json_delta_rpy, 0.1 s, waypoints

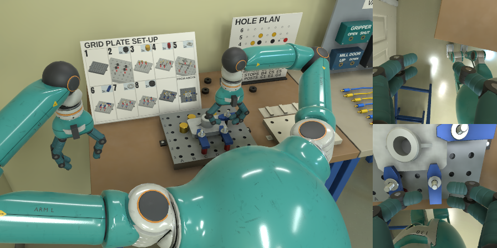R 359 -166 107, 1 -1 -100, -25 -97 1, 33, tips 0 -26 129, 12 24 131, -12 24 131. L 339 299 187, 0 0 -100, -10 -99 0, 54, tips 0 36 145, 12 -34 146, -12 -35 146. Base. Camera -269 360 787, 65 -39 -65, -49 -87 3

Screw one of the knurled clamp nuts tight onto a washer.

{"right": {"position": {"x": -0.1, "y": -0.2, "z": 10.7}, "rotation": {"roll": 0.1, "pitch": 0.7, "yaw": 0.1}, "thumb": {"thumb_x": 0.0, "thumb_y": 1.1, "thumb_z": 0.0}, "index": {"index_x": 0.0, "index_y": 0.0, "index_z": -0.1}, "middle": {"middle_x": 0.0, "middle_y": 0.2, "middle_z": -0.1}}, "left": {"position": {"x": 0.4, "y": -0.5, "z": -0.2}, "rotation": {"roll": 0.1, "pitch": 0.6, "yaw": 0.1}, "grip": 0.43, "thumb": {"thumb_x": 0.0, "thumb_y": 0.6, "thumb_z": 0.0}, "index": {"index_x": 0.0, "index_y": -0.3, "index_z": 0.1}, "middle": {"middle_x": 0.0, "middle_y": -0.7, "middle_z": 0.0}}, "base": {"forward": -0.5, "left": 0.0, "turn_left": 0.0}}
